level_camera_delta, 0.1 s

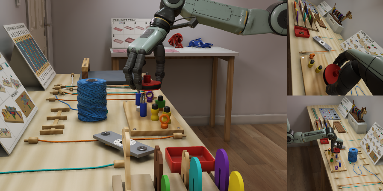R 13 201 1115, 0 100 0, -72 0 -70, 73, tips 20 10 149, 31 101 150, 8 102 150, -13 52 67. Camera 318, 0 21 98, 100 -1 0

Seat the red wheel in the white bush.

R494501527500493500485t501520498i499491500m500491499r500500500
